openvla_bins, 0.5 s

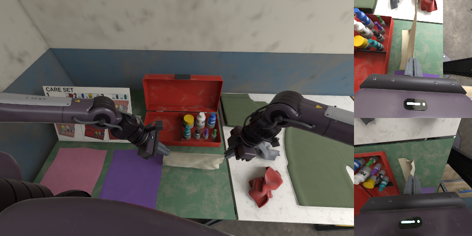R 198 142 604, -26 59 76, -3 78 -62, 2. L -43 132 605, 57 52 63, -4 79 -62, 2. Base. Head 17 52. Camera 757, 0 -62 -79

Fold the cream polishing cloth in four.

126 177 129 128 128 128 0 126 177 129 128 128 128 0 128 128 128 128 128
